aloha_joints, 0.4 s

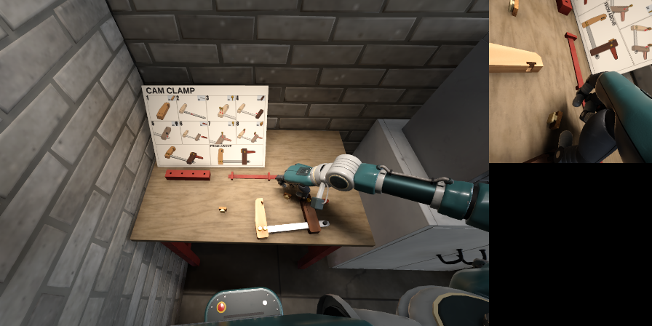R joints 52 70 -87 112 65 -29 -3, 431 -193 44, 0 -2 -100, 65 76 -1, 22, tips 17 21 107, 17 73 108, 7 43 74, -10 40 66, -21 39 59. Torso joints 795. Base. Head -5 55. Camera 124 -11 676, 57 -4 -82, -8 -100 0
[0.901, 1.220, -1.512, 1.962, 1.128, -0.510, -0.045, 0.23, 0.017, 0.021, 0.107, 0.017, 0.073, 0.108, 0.007, 0.043, 0.074, -0.010, 0.040, 0.066, -0.021, 0.039, 0.059, 0.795, 0.000, 0.000, 0.000, -0.083, 0.963]

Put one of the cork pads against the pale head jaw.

[0.936, 1.186, -1.550, 1.900, 1.339, -0.498, -0.320, 0.23, 0.017, 0.021, 0.107, 0.017, 0.073, 0.108, 0.007, 0.043, 0.074, -0.010, 0.041, 0.065, -0.021, 0.039, 0.059, 0.795, 0.000, 0.000, 0.000, -0.082, 0.962]
